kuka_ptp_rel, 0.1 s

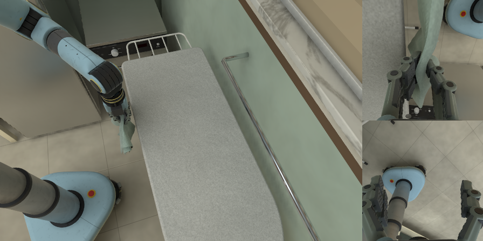R joints 29 0 86 0 -115 0, 516 -241 1055, 1 0 -100, 0 -100 0, 104. L joints -19 32 115 30 -93 -32, 268 370 937, 0 1 -100, -70 -71 0, 4. Torso joints 660. Camera 611 101 1660, -19 44 -88, 89 46 4

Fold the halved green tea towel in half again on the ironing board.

L: PTP_REL {A1 1.38, A2 0.44, A3 -2.96, A4 0.66, A5 1.27, A6 -1.38}
L: GRIP(0.0)
